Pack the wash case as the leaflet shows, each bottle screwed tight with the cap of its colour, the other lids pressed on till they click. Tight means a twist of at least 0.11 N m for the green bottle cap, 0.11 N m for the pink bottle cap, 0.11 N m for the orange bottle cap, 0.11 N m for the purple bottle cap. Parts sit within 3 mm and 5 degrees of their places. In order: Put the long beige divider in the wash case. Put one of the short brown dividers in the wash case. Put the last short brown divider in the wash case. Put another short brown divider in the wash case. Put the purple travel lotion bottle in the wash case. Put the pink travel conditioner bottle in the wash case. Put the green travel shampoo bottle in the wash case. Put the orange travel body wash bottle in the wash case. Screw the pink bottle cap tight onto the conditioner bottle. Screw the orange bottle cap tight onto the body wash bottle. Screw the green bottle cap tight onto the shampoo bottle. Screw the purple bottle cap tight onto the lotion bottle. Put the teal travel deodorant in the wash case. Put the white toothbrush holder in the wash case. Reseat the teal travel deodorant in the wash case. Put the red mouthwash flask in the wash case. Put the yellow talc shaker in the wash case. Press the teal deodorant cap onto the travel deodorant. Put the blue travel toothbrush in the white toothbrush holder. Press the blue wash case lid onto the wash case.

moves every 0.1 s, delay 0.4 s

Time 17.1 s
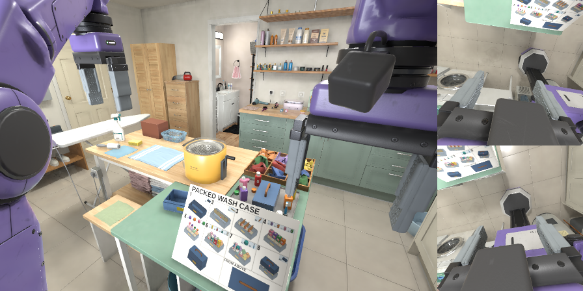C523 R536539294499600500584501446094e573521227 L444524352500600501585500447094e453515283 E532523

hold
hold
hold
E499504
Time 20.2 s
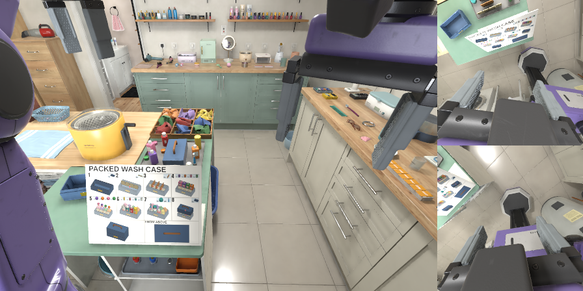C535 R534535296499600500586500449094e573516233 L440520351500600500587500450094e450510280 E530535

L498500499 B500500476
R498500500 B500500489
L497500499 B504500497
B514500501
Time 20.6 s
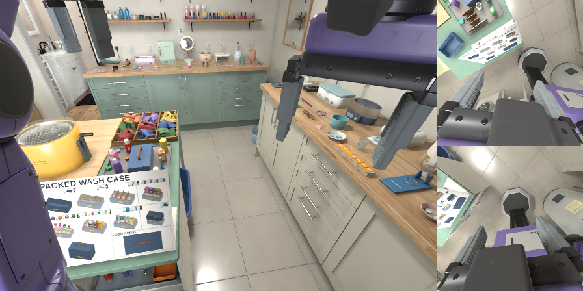C535 R534535296499600500586501449094e573516232 L440519351500600500587500450094e451510281 E530535

B526500501
B537500501
B546500500
B555500501
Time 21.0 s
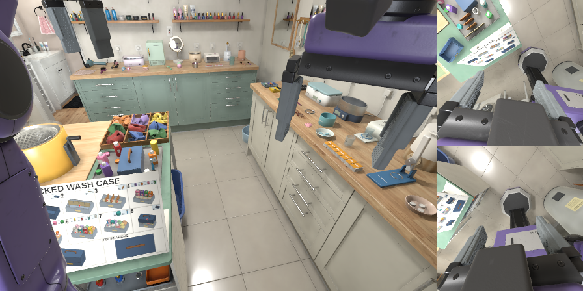C535 R534535296500600500586500449094e573516231 L439519351500600501587500450094e452510282 E530535

B561500501
B565500501
B567500500
R500500501 B568500500
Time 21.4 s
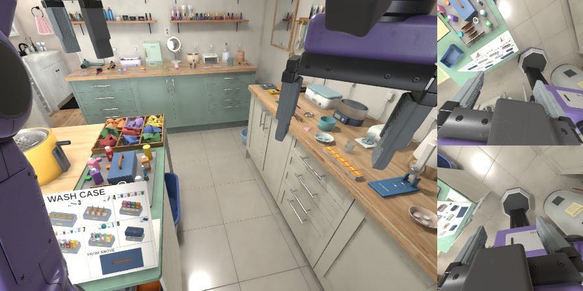C535 R534535296500600500586500449094e572516229 L439519351500600500587500450094e451510279 E530535

B566500500
B562500501
B555500501
B547500500
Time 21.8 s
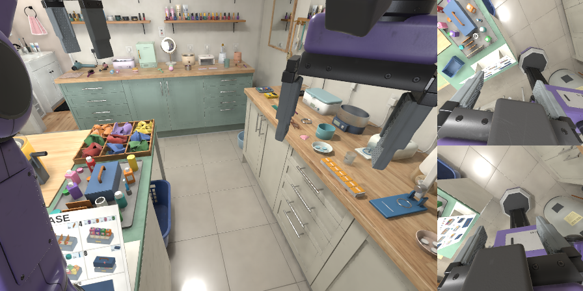C535 R534535296500600500586500449094e572516228 L439519351500600500587500450094e451510279 E530535

B537500500
B527500500
B515500500
B507500502
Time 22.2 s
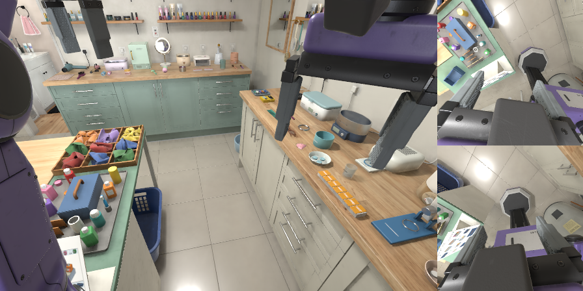C535 R534535296499600500586500449094e571516228 L439520351500600500587500450094e450510278 E530535

B508500508
B516500517
B526501527
L502503507 B535501537
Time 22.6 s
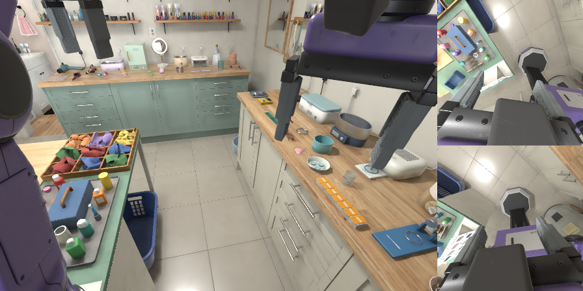C535 R534535296499600500586500449094e572516230 L439520351500600500587500450094e451510280 E530535

B544502544
Re503503504 L500502504 B551502551
B558503558
R498500500 B563504564
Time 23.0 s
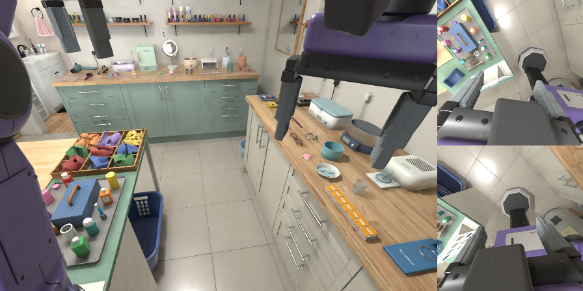C535 R534535296500600501586501449094e573516230 L439519351500600501587500450094e453510282 E530535

B567504568
R499501503 L499501503 B569505569
B571505571
B571505571
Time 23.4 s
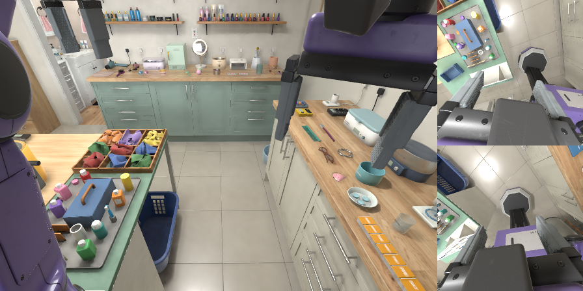C535 R534535296499600500586501449094e572517227 L439519351500600500587500450094e452510280 E530535

B569505569
B567505567
B563504562
B558503556
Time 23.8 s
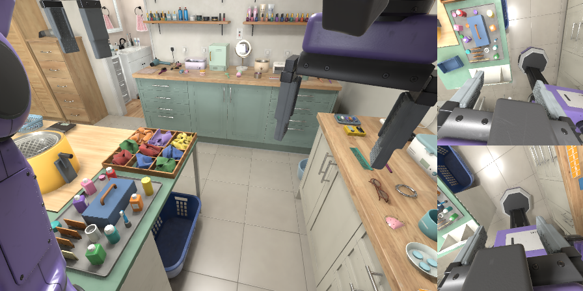C535 R533535296499600500586501449094e572517227 L439519351500600500587500450094e451510279 E530535

B551503551
B544502545
L499499497 B536502536
B527501526
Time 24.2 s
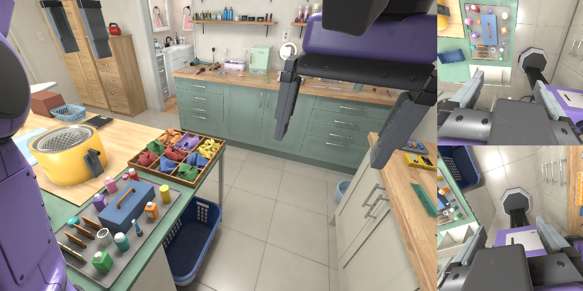C535 R533535296499600500586500449094e572517227 L439519351500600500587500450094e451510279 E530535

B518501517
R501499496e498497496 L501499497 B509501508
B507501503
B515501501
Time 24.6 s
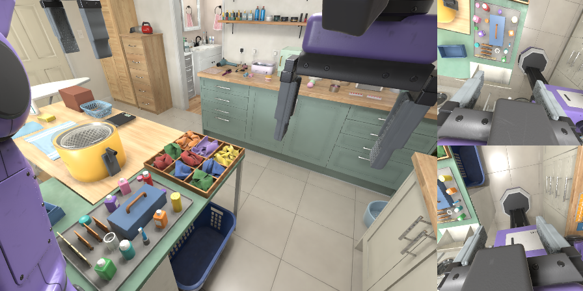C535 R533535296499600500586500449094e573517229 L439520351500600500587500450094e452510280 E530535

B528501501
B540501498
B551500496
B559500495
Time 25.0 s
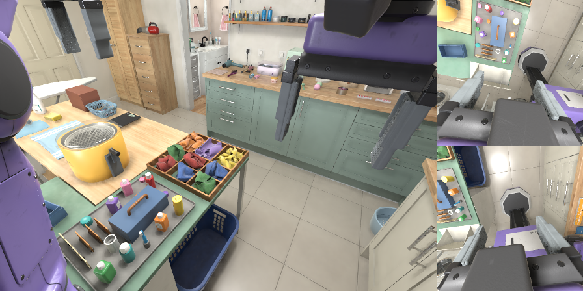C535 R534535296500600500586500449094e573517231 L439519351500600500587500450094e452510282 E530535

B563500496
B564500496
B563500496
B559500497
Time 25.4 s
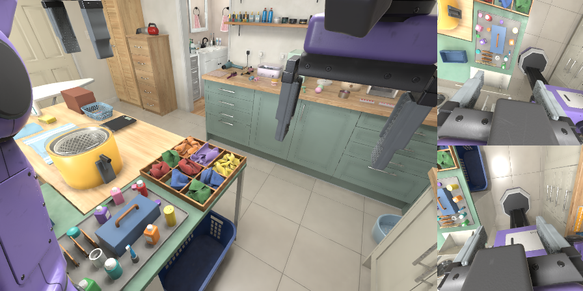C535 R534535296500600500586500449094e572516228 L439520351500600500587500450094e451510279 E530535

B552500497
B542499497
B530499497
B517499498
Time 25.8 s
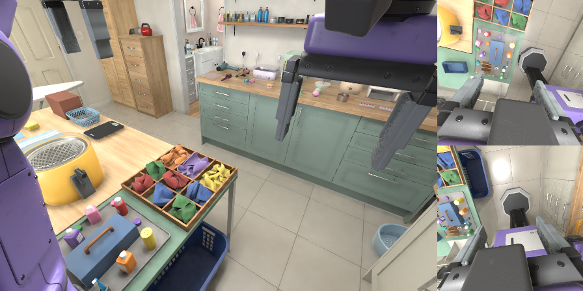C535 R534535296499600500586500449094e572516228 L439520351500600500587500450094e451510279 E530535

B506499501
B500499507
B499499515
B500499523
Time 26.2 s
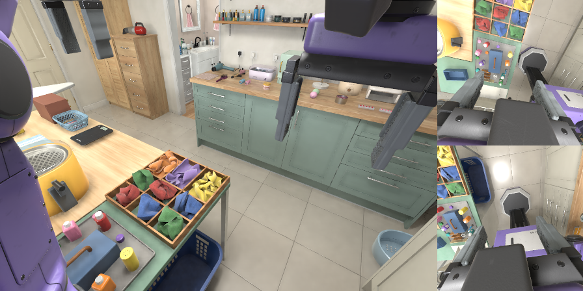C535 R534535296499600499586500449094e572516229 L439520351500600500587500450094e451510279 E530535

R500501503 L500501503 B500499529
B500499535
L499500500 B500499542
R498499498e502502503 B500499548
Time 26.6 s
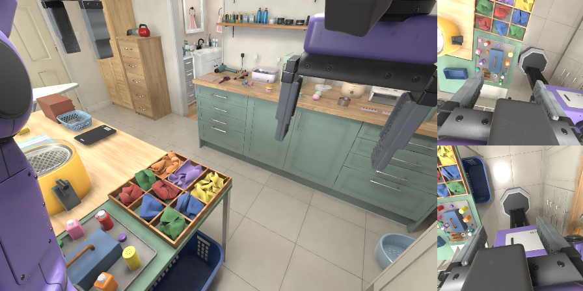C535 R534535296500600500586501449094e573516231 L439519351500600501587500450094e453510283 E530535

Re503503504 B500499553
L498499499 B500499558
R500500501 B500499564
L500500500 B500499568
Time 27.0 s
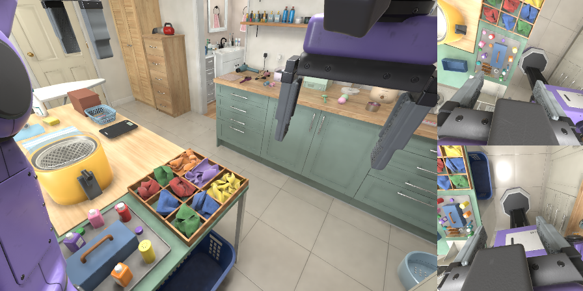C535 R534535296499600500586500449094e573516229 L439520351500600500587500450094e453510282 E530535

B500499572
B500499576
B500499580
L499500499 B500499582
